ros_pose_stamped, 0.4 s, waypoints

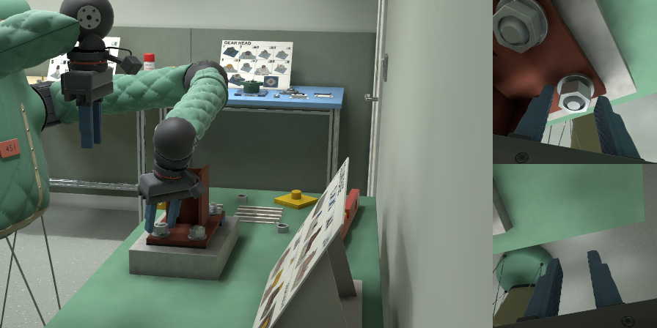R 658 -520 335, 0 0 -100, 14 -99 0, 28. L 670 -260 98, -25 18 -95, -59 -81 0, 44. Camera 1267 -1611 602, -28 93 -24, 96 29 2
right_pose: {position: {x: 0.6581, y: -0.5204, z: 0.3351}, orientation: {x: -0.997, y: -0.071, z: 0.000, w: 0.001}}
right_gripper: {position: 0.0279}
left_pose: {position: {x: 0.6699, y: -0.2599, z: 0.0977}, orientation: {x: -0.940, y: 0.304, z: 0.148, w: 0.048}}
left_gripper: {position: 0.0436}

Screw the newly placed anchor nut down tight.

right_pose: {position: {x: 0.6583, y: -0.5200, z: 0.3352}, orientation: {x: -0.997, y: -0.072, z: 0.000, w: 0.000}}
left_pose: {position: {x: 0.6702, y: -0.2596, z: 0.0968}, orientation: {x: -0.941, y: 0.304, z: 0.144, w: 0.048}}
left_gripper: {position: 0.0335}
